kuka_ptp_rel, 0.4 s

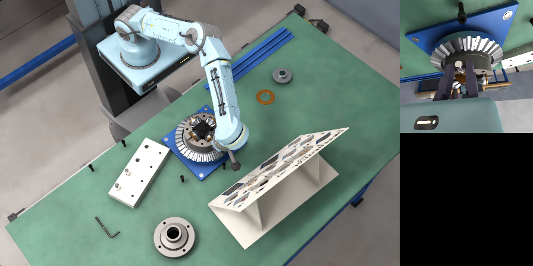R joints -11 59 -47 61 -7 114 113, 640 -102 96, -36 0 -93, -1 -100 0, 23. Torso joints 487. Base. Camera 1176 -578 1453, -39 30 -87, 66 75 -4

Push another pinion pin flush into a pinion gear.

PTP_REL {A1 -0.84, A2 -0.74, A3 -0.95, A4 1.44, A5 4.87, A6 -5.57, A7 2.33}
